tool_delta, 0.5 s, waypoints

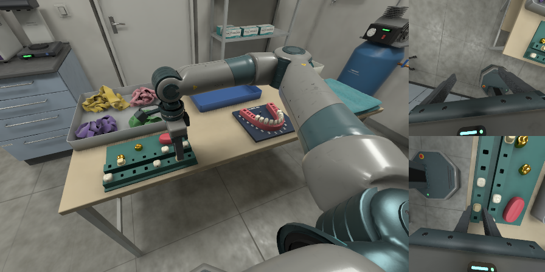R -90 450 382, 0 100 0, -36 0 93, 32. L -552 255 65, 0 100 0, 68 0 73, 128. Base. Head -28 44. Camera 519, 0 69 72, 100 0 0

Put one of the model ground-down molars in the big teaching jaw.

R499501517500500500500 L500500500 B500500500 E500500
